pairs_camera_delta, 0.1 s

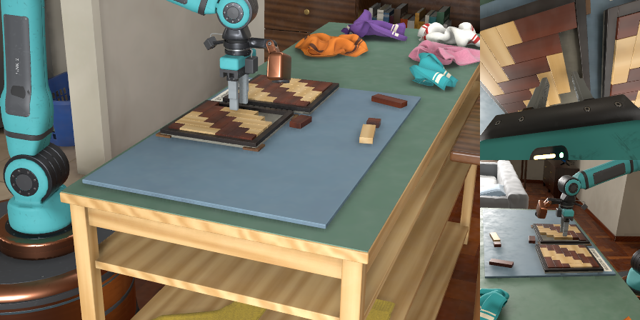R -3 -141 1826, 1 92 38, 41 -35 84, 45. Camera 612, -1 -93 -38

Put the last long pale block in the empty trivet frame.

position x=+23 y=-10 z=-16 rotation rx=+0.1 ry=+7.5 rz=+3.1
